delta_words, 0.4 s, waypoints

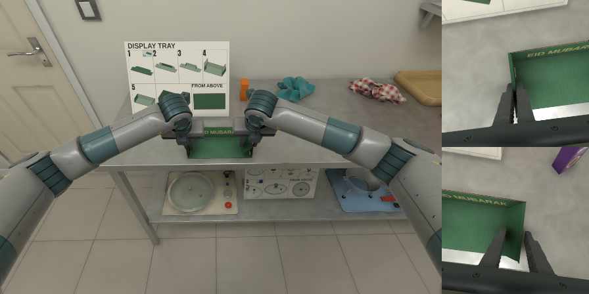R 101 557 557, -1 91 42, 100 0 1, 38. L -118 566 555, -1 91 42, 100 0 2, 6. Base. Head 0 46. Camera 1451, 0 72 69, 100 0 0

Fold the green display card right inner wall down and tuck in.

R right 8 down 3 tipaway 0 close 20 L right 0 tipaway 0 open 1 B500500500
